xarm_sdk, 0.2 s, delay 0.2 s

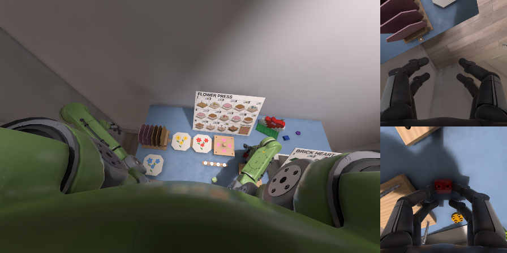R 306 -373 799, 0 0 -100, 92 -39 0, 28, tips 18 -22 147, 18 22 148, -18 18 146, -18 -18 146. L 290 473 991, -1 0 -100, -89 45 0, 58, tips 19 37 146, 18 -37 147, -18 -37 147, -18 37 146. Base. Camera 91 7 1666, 42 4 -91, 11 -99 0
right.set_servo_cartesian([305.9, -373.3, 798.9, 180.0, 0.2, 66.9])
right.set_gripper_position(192)
right.move_thumb(18.1, -22.2, 147.1)
right.move_index(18.4, 22.3, 147.7)
right.move_middle(-18.4, 18.3, 146.1)
right.move_ring(-18.4, -17.7, 146.2)
left.set_servo_cartesian([290.4, 473.4, 991.4, 179.8, -0.3, -116.6])
left.set_gripper_position(389)
left.move_thumb(18.6, 36.7, 146.2)
left.move_index(18.4, -37.0, 146.9)
left.move_middle(-18.4, -37.3, 146.9)
left.move_ring(-18.4, 36.5, 146.0)
base.move(0.0, 0.0, 0.0)

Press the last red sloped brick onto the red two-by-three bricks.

right.set_servo_cartesian([307.1, -373.1, 829.0, 180.4, 0.5, 69.2])
right.set_gripper_position(80)
right.move_thumb(18.1, -11.0, 142.6)
right.move_index(18.4, 6.1, 141.7)
right.move_middle(-18.4, 7.6, 142.0)
right.move_ring(-18.4, -7.1, 142.0)
left.set_servo_cartesian([290.6, 473.3, 991.4, 179.8, -0.3, -116.7])
left.set_gripper_position(387)
left.move_index(18.4, -36.9, 146.9)
left.move_middle(-18.4, -37.2, 147.0)
left.move_ring(-18.4, 36.8, 146.1)
base.move(0.1, -0.1, 0.0)
